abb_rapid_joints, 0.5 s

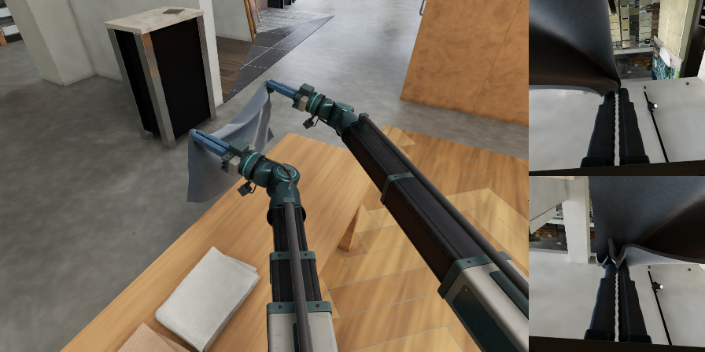R joints 2 197 205 106 -48 -101, 1016 -26 759, 68 70 21, -72 70 0, 3. L joints -12 70 92 -104 -58 98, 765 220 758, 69 70 20, -71 70 -1, 4. Torso joints 221. Camera 98 204 1158, 76 -16 -63, -23 -97 -2
T_ROB_R: MoveAbsJ [1.6,196.8,205.5,106.5,-48.5,-101.0], vmax, fine, tool0;
T_ROB_R: g_MoveTo 2.9;
T_ROB_L: MoveAbsJ [-11.8,69.6,92.5,-103.9,-57.9,97.9], vmax, fine, tool0;
T_ROB_L: g_MoveTo 3.5;
Set_torso [221.3];

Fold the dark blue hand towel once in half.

T_ROB_R: MoveAbsJ [1.6,196.8,205.5,106.5,-48.5,-101.1], vmax, fine, tool0;
T_ROB_R: g_MoveTo 0.0;
T_ROB_L: MoveAbsJ [-11.8,69.6,92.5,-104.0,-57.9,97.9], vmax, fine, tool0;
T_ROB_L: g_MoveTo 5.5;
